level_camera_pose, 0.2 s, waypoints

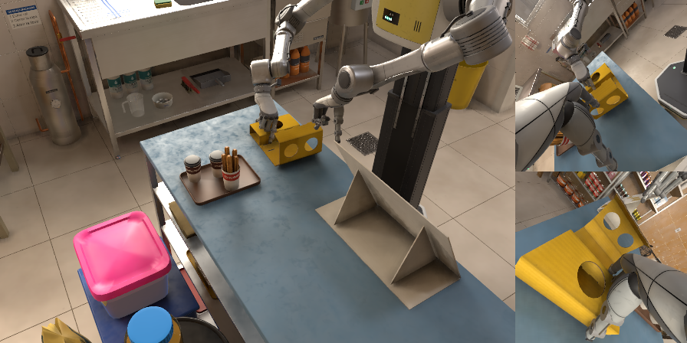R 25 1030 1409, -23 96 -13, 42 -3 -91, 66, tips 9 -7 134, 17 103 136, 7 49 70, -11 45 61. L 220 859 1179, -3 97 -22, 51 -18 -84, 71, tips 9 10 133, 16 -107 136, 7 -47 81, -11 -43 71. Base. Camera 1055, 0 66 75, 100 0 0
R506757602477596487542497409066t500500500i500500500m500500500r500500500 L555715545497597478551482416071t500500500i500500500m500500500r500500500 B500500500

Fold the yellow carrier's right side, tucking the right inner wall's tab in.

R506758603476596488542499409051t501538503i501467501m500500497 Lt500499500i500496498r500500499
